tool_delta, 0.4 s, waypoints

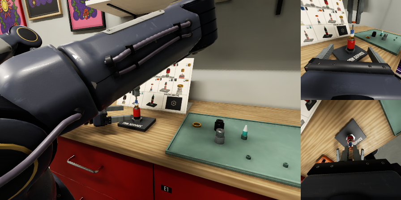R -64 147 603, 0 100 0, 48 0 -88, 13. L -114 224 584, 92 9 39, 39 0 -92, 110. Base. Camera 288, -1 29 96, 100 3 0

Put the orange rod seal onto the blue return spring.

R501499502500500500497 L500500500500500500500 B500500500
